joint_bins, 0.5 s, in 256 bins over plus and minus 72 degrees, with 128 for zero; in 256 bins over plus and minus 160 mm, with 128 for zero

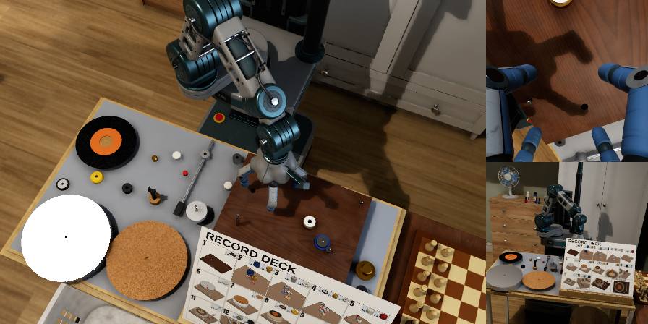R joints 25 -85 14 117 1 49 126, 381 225 867, 1 0 -100, 41 -91 0, 109, tips 0 -63 158, 65 0 158, 0 65 158, -66 0 158. Torso joints 530. Base. Camera 907 369 2053, -41 -18 -89, -42 91 1

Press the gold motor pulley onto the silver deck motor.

150 123 108 156 128 120 112 109 128 143 128 114 128 128 128 115 128 141 128 128 128 128 128 128
